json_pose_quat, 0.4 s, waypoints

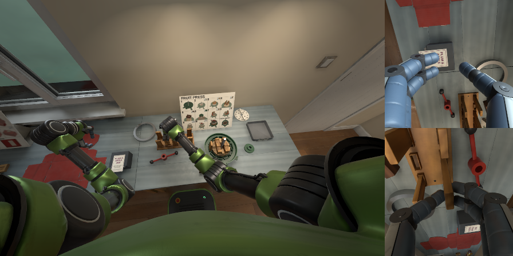R 518 138 162, -9 26 -96, -100 -3 9, 6, tips 0 -12 144, 12 11 146, -12 11 146. L 457 519 314, 3 17 -99, 99 -17 0, 29, tips 0 24 145, 12 -23 146, -12 -22 147. Base. Head -6 59. Camera 101 -4 950, 51 -5 -86, -10 -99 0
{"right": {"position": [0.518, 0.138, 0.162], "rotation": [0.059, -0.707, 0.694, 0.124], "gripper": 0.006, "thumb": [0.000, -0.012, 0.144], "index": [0.012, 0.011, 0.146], "middle": [-0.012, 0.011, 0.146]}, "left": {"position": [0.457, 0.519, 0.314], "rotation": [0.056, -0.763, -0.641, -0.065], "gripper": 0.029, "thumb": [0.000, 0.024, 0.145], "index": [0.012, -0.023, 0.146], "middle": [-0.012, -0.022, 0.147]}, "base": [0.000, 0.000, 0.000], "head": [-0.101, 1.029]}

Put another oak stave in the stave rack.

{"right": {"position": [0.518, 0.138, 0.139], "rotation": [0.062, -0.706, 0.695, 0.123], "gripper": 0.000, "thumb": [0.000, 0.007, 0.135], "index": [0.012, -0.003, 0.139], "middle": [-0.012, -0.004, 0.139]}, "left": {"position": [0.457, 0.520, 0.314]}}
